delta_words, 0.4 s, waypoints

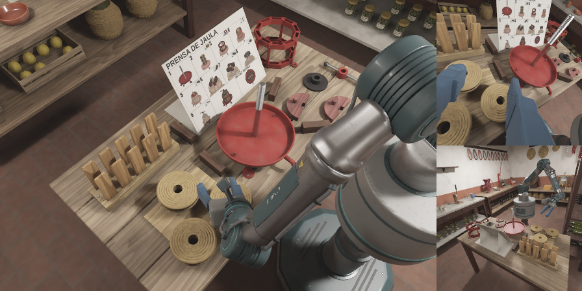R 26 768 390, -9 60 80, 99 -5 15, 66. Base. Camera 1029, 0 83 55, 100 1 0

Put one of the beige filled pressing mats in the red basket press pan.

R right 5 down 17 near 10 tipaway 6 ccw 10 tipright 7 close 6
